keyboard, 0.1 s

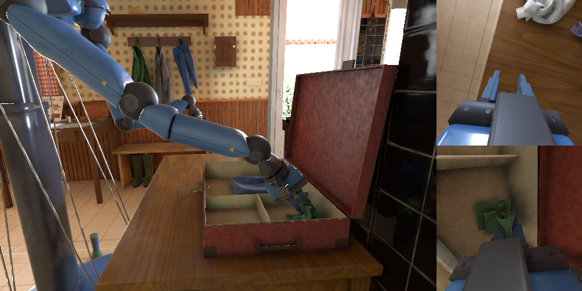R 233 334 597, 64 77 4, 77 -64 5, 16. L -65 285 1278, 42 91 8, 17 0 -99, 41. Base. Camera 388, -1 24 97, 100 2 0

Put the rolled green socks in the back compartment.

R> a1 f2 l1 x3
